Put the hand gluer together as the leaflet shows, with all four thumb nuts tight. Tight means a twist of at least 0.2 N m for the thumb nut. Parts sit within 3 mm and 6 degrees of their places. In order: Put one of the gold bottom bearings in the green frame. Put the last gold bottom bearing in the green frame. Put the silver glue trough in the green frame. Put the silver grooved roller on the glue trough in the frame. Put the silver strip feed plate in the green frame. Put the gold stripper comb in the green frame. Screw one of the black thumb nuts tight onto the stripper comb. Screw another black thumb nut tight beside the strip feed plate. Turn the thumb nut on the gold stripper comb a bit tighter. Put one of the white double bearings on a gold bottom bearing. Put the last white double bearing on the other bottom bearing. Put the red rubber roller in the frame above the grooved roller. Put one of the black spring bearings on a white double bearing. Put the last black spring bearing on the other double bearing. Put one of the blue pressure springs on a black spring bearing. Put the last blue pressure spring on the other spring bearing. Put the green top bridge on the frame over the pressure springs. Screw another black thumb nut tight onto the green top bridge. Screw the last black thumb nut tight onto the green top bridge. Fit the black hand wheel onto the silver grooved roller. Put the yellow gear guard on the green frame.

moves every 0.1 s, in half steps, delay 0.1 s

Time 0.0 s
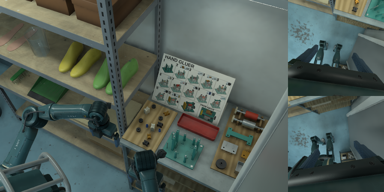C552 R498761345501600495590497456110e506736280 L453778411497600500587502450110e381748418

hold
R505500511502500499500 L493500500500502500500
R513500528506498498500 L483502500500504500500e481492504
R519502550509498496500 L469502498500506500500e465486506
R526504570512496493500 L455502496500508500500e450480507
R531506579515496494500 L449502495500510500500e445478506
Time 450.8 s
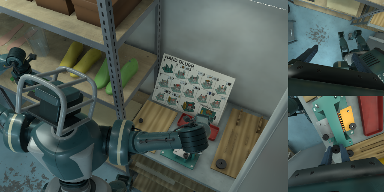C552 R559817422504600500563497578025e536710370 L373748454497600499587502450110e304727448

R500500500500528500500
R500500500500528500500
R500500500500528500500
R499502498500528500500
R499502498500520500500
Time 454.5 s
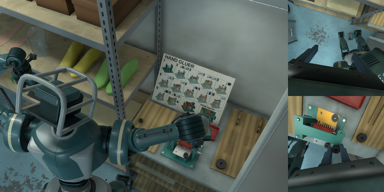C552 R559817419503600497600497508025e534705377 L373748454497600499587502450110e304727448

R499500498500502500500
R499500498500504500500
hold
R499500498500504500500
hold
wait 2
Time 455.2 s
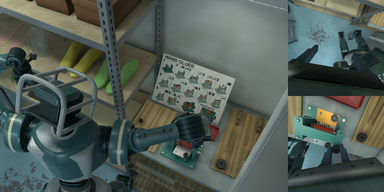C552 R559817419503600497600497506025e534705377 L373748454497600499587502450110e304727448

R499500498500504500500
R499500498500506500500
hold
hold
R499500498498504501500
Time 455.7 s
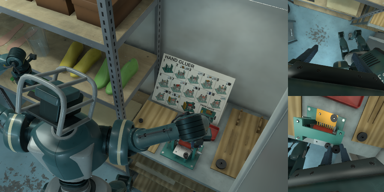C552 R559817419503600497600497504025e534705377 L373748454497600499587502450110e304727448

hold
R499500498500506500500
hold
hold
R499500498498504501500
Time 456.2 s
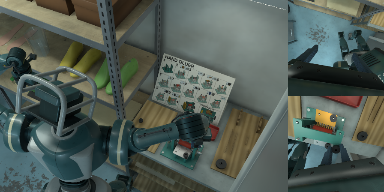C552 R559817419503600497600497501025e534705377 L373748454497600499587502450110e304727448

hold
R499500498500506500500
hold
hold
R499500498500504500500
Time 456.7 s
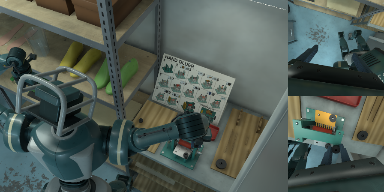C552 R559817419503600496600497499025e534705378 L373748454497600499587502450110e304727448

R499500498500506500500
hold
R497500500498504501500
hold
R497500500500504500500
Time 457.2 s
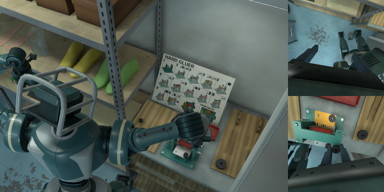C552 R559817419503600496600497496025e534704378 L373748454497600499587502450110e304727448

hold
hold
R500500500500500500500
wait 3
R500500500500500500515
R500500500500500500511
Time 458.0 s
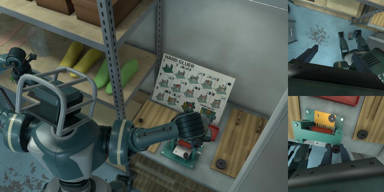C552 R559817419503600496600497495027e534704378 L373748454497600499587502450110e304727448

hold
hold
R500500500500496500500
R500500500500464500500
R497500500500422500500
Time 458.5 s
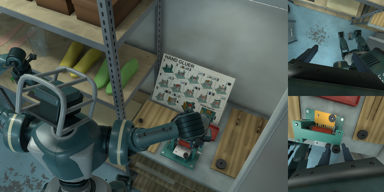C552 R559817419503600497600497506036e534705377 L373748454497600499587502450110e304727448

R499500498500398500500
R500500500500392500500
R501500502500392500500
R500500500500392500500e511528467
R500500500500392500500
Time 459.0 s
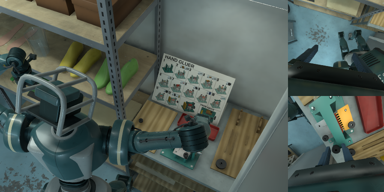C552 R558817422504600501548497587036e537712368 L373748454497600499587502450110e304726448

R500500500500392500500
R500500500500392500500
R500500500500394500500
R500502500501428502500
R500500500500472500500
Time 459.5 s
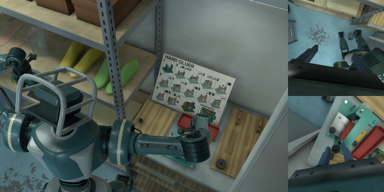C552 R556817424502600504460497592036e538717364 L373748454497600499587502450110e304726448

hold
R500500500500500500500
hold
hold
R500484500500494500500
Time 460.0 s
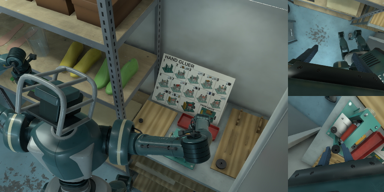C552 R556817424502600504458497591036e538717364 L373748454497600499587502450110e304726448

R497466502500486500500
R486458515502478499500
R472464530500472500500e497504492
R458476541500470500500
R448486548500472500500
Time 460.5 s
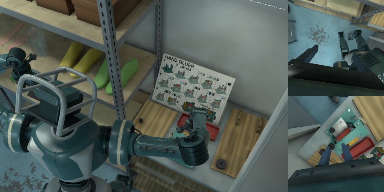C552 R549808429501600505440497580036e537716362 L373749454497600499587502450110e304727448

R443494551500476500500
R440502554501476502500
R442504553501478502500
R442504553500478500500
R441506551500478500500
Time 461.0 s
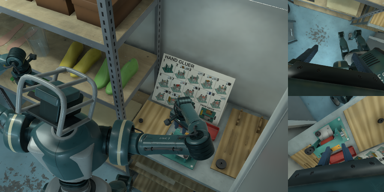C552 R531808445500600505422497563036e545723372 L373748454497600499587502450110e304727448

R443508551500478500500
R450508547501482502500
R457508539501486502500e532598541
R463508534500488500500
R473510527500492500500
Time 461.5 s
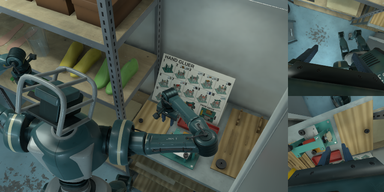C552 R519810455499600505414497551036e554750385 L373748454497600500587502450110e304726448

R480514520e492674536
R478514521
R477516519500498500500e488554534
R477516519500496500500e492526530
R470524530500494500500e489532543
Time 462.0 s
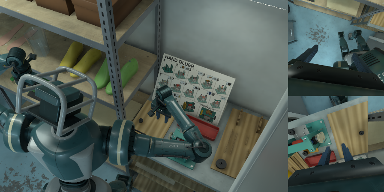C552 R513814460499600505413496549036e551777394 L373748454497600499587502450110e304727448

R457532543500494500500e482538560
R449536549500494500500e480532564
R450538547500494500504e479526563
R452544543
R451550538503498500500
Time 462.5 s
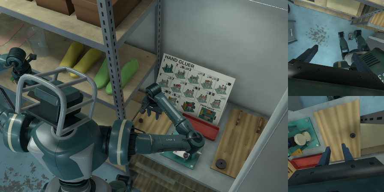C552 R500824472499600504410497544040e545787411 L373748454497600499587502450110e304727448

R453552537503498500500
R456552535
R464544526
R473532517500500500500
R484516509
